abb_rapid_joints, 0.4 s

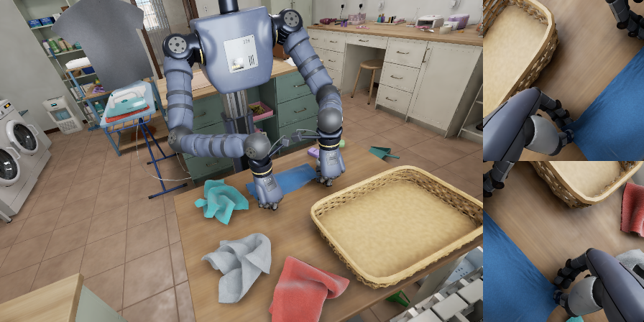R joints 40 19 -45 83 37 -94 26, 519 -119 24, -49 -12 -86, 84 20 -50, 8, tips 16 36 124, 25 59 126, 7 60 125, -10 41 64, -21 40 57. L joints 38 13 -42 82 30 -97 26, 515 90 26, -49 11 -87, -85 19 50, 6, tips 16 -36 124, 23 -55 125, 6 -59 125, -10 -41 62, -21 -40 56. Torso joints 797. Base. Camera 1017 -300 584, -78 19 -59, 34 93 -15
T_ROB_R: MoveAbsJ [40.1,18.9,-45.5,82.8,36.8,-94.5,25.9], vmax, fine, tool0;
T_ROB_R: g_MoveTo 8.2;
T_ROB_R: Set_thumb [15.8,36.2,123.6];
T_ROB_R: Set_index [24.8,59.0,125.5];
T_ROB_R: Set_middle [6.8,59.7,125.2];
T_ROB_R: Set_ring [-10.3,40.6,63.7];
T_ROB_R: Set_little [-21.3,39.6,57.1];
T_ROB_L: MoveAbsJ [37.7,12.9,-41.5,82.5,30.4,-97.3,25.7], vmax, fine, tool0;
T_ROB_L: g_MoveTo 6.2;
T_ROB_L: Set_thumb [15.6,-35.6,124.1];
T_ROB_L: Set_index [23.4,-54.9,125.2];
T_ROB_L: Set_middle [5.7,-58.6,124.6];
T_ROB_L: Set_ring [-9.9,-41.2,62.1];
T_ROB_L: Set_little [-21.3,-39.6,56.3];
Set_torso [797.1];
Set_base [0.0,0.0,0.0];

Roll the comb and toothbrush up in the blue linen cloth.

T_ROB_R: MoveAbsJ [42.7,17.6,-44.9,78.6,36.5,-91.7,23.8], vmax, fine, tool0;
T_ROB_R: g_MoveTo 24.3;
T_ROB_R: Set_thumb [14.6,26.8,124.2];
T_ROB_R: Set_index [24.2,67.2,125.3];
T_ROB_R: Set_middle [6.7,66.4,124.9];
T_ROB_R: Set_ring [-10.4,40.6,65.2];
T_ROB_R: Set_little [-21.3,39.6,59.1];
T_ROB_L: MoveAbsJ [40.8,12.2,-42.1,78.4,30.4,-94.2,24.5], vmax, fine, tool0;
T_ROB_L: g_MoveTo 23.7;
T_ROB_L: Set_thumb [14.7,-26.2,124.0];
T_ROB_L: Set_index [23.9,-66.7,125.1];
T_ROB_L: Set_middle [6.7,-66.5,125.2];
T_ROB_L: Set_ring [-9.9,-40.3,66.3];
T_ROB_L: Set_little [-21.3,-39.6,58.3];
